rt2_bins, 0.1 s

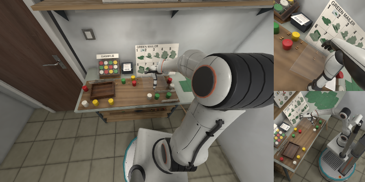R 617 135 75, 0 0 -100, 96 26 0, 136, tips 22 -33 164, 30 167 165, 6 168 166, -18 169 160, -40 165 132. Camera 13 170 697, 58 10 -81, 18 -98 0

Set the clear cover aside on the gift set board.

0 128 128 122 128 128 128 0 128 128 128 128 128 128 128 128 128 128 128 128 128 128 128
